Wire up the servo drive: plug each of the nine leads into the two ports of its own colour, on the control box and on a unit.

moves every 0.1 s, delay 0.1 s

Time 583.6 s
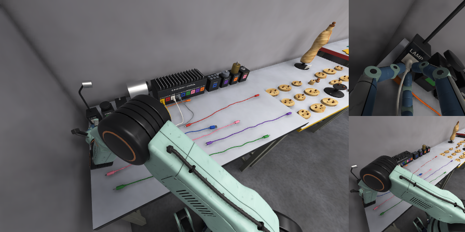C548 R400639357448526582582488556017t500486644i514512647m486509646e483554289

Rt500498501i502499499m500499500
Rt500500504i501498500m504498501
Ri501498500m505497501
hold
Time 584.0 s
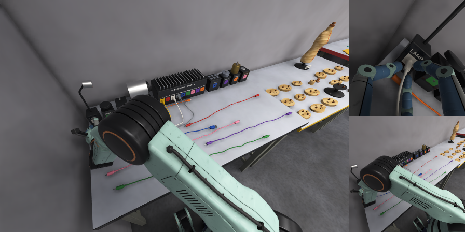C548 R400639357448526582582488556023t500482645i517512646m484510646e483554289

Rt500500501i501499500
Rt500500501
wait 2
R500500499500501500500
R500500498500503500500
R501500497500505500500
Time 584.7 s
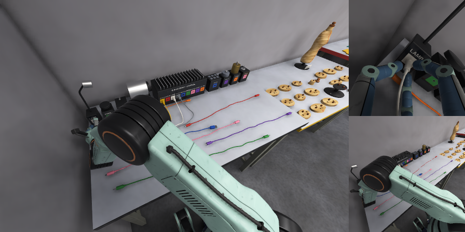C548 R400639357449526582582488556020t500483647i518511646m487508646e483554289

R501500496501506499500
R501500496501506499500
R501500496500506500500
R501500497500505500500
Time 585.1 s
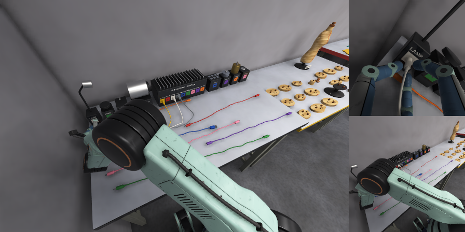C548 R400639355456525586586487549020t500483647i518511646m487508646e481555287

R501500498500503499500
R500501498
hold
hold
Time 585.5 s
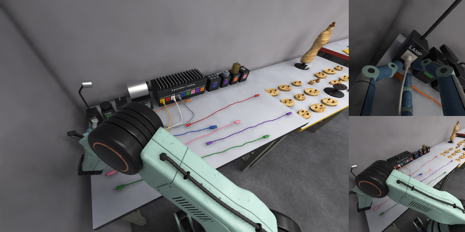C548 R401639354460526588588486545020t500483647i518511646m487508646e479556285

hold
Rt500509500i491495501m506496501
hold
Ri490494500
Rm503498499
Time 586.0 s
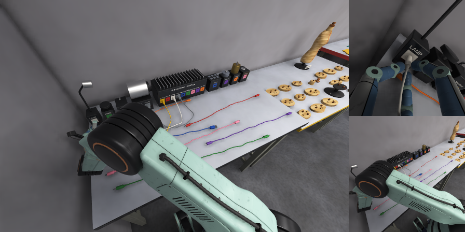C548 R401639354460526588588486545010t500489647i513508648m490506647e479556285

Rt500502500
Rt500503499
Rt500504499
Rt500505498i499499499
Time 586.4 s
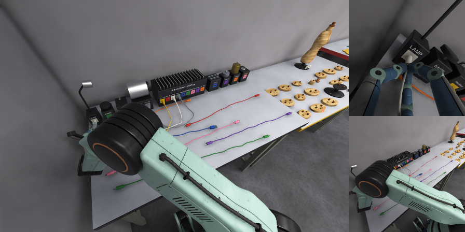C548 R401639354460526588588486545003t500491647i508505647m491506648e479556285

Rt500505498i498498498
Rt500505497i497497497
hold
Ri497497498
R500500501t500504497i496497499
R499500502
R498499503
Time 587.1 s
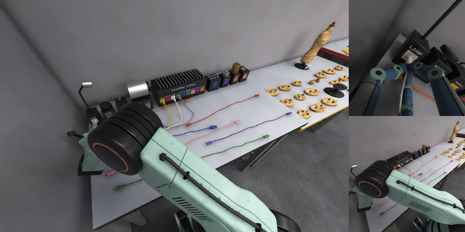C548 R401639354460526588588486545002t500492646i507504646m491506647e479556285

R497499505
R496499507t500501501i501502501m504497499
R497500508i502502501m506495498
R497500508t500501502i504503502m508494497
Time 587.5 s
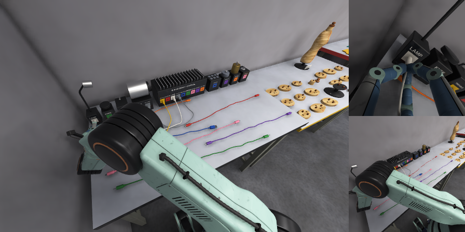C548 R400638355460526588588486545002t500492646i506503646m490506648e479556286

R497500508i505504503m511493495
Rt500503499i506505504m514492493
R498500508t500505496i508507505m515492491
R499501508
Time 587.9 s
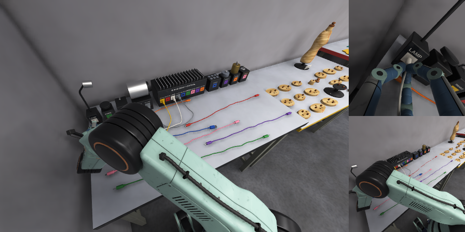C548 R399638356460526588588486545002t500490649i506502645m491505648e479556286

R498502507
R498502507
R497503507t500503499i501503502m502500499
Rt500505498i501505504m502499498
